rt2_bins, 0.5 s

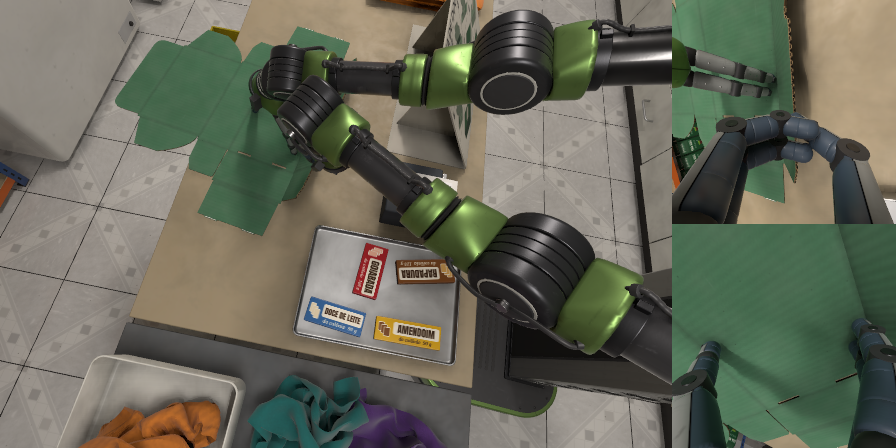R 810 -256 16, 0 1 -100, -86 52 0, 126, tips 0 -75 146, 12 74 147, -12 74 146. L 692 -168 84, 34 -36 -87, -86 25 -44, 0, tips 0 12 144, 12 17 115, -12 17 114. Base. Camera 590 201 727, 3 -34 -94, -97 -24 5

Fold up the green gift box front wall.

0 129 128 122 127 127 129 19 128 127 127 128 128 128 128 128 128 128 128 128 128 128 128 235 128 152 129 128 128 128 128 128 128 128 128 128
